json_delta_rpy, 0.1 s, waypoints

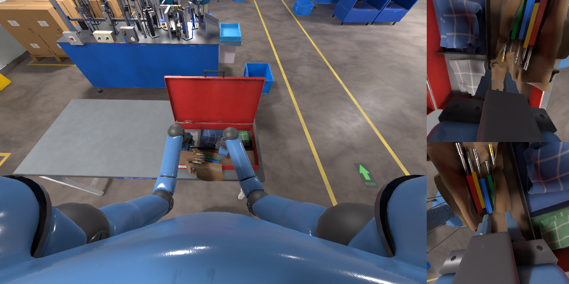R 499 -45 888, 4 17 -98, 98 -20 0, 35. L 541 136 897, 15 -19 -97, -96 19 -19, 30. Base. Head 0 58. Camera 99 0 1671, 53 0 -85, 0 -100 0

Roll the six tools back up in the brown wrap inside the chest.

{"right": {"position": {"x": 0.2, "y": 6.3, "z": 1.4}, "rotation": {"roll": -1.0, "pitch": -1.0, "yaw": -1.2}, "grip": 0.40}, "left": {"position": {"x": 2.7, "y": -6.5, "z": -4.6}, "rotation": {"roll": 1.0, "pitch": -0.7, "yaw": -1.7}}, "base": {"forward": 0.6, "left": 0.0, "turn_left": 0.0}}
